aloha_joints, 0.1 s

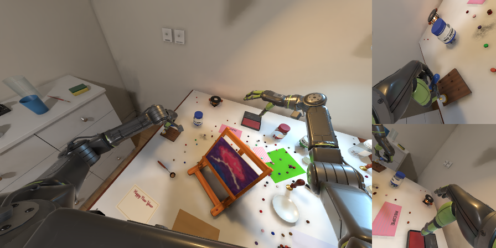R joints 54 28 -13 51 88 -73 -67, 660 -250 167, 28 41 -87, 48 73 50, 96, tips 15 -12 123, 21 106 124, 4 106 125, -13 107 122, -28 104 102. L joints 46 37 -55 102 26 -75 28, 547 186 60, 10 26 -96, -94 33 -1, 3, tips 18 -34 106, 19 -59 108, 7 -45 65, -10 -42 58, -22 -41 53. Torso joints 389. Base. Head 10 48. Camera 101 13 594, 66 12 -74, 17 -98 0
[0.799, 0.654, -0.962, 1.784, 0.452, -1.306, 0.484, 0.03, 0.018, -0.034, 0.106, 0.019, -0.059, 0.108, 0.007, -0.045, 0.065, -0.010, -0.042, 0.058, -0.022, -0.041, 0.053, 0.944, 0.486, -0.231, 0.889, 1.533, -1.272, -1.172, 1.00, 0.015, -0.012, 0.123, 0.021, 0.106, 0.124, 0.004, 0.106, 0.125, -0.013, 0.107, 0.122, -0.028, 0.104, 0.102, 0.389, 0.000, 0.000, 0.000, 0.173, 0.837]

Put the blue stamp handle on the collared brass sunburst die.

[0.784, 0.732, -0.858, 1.769, 0.716, -1.202, 0.468, 0.00, 0.018, -0.036, 0.105, 0.018, -0.056, 0.106, 0.007, -0.044, 0.066, -0.011, -0.043, 0.057, -0.021, -0.041, 0.053, 0.945, 0.486, -0.231, 0.890, 1.532, -1.272, -1.169, 1.00, 0.015, -0.012, 0.123, 0.021, 0.106, 0.124, 0.004, 0.106, 0.125, -0.013, 0.107, 0.122, -0.028, 0.104, 0.102, 0.388, 0.000, 0.000, 0.000, 0.172, 0.837]
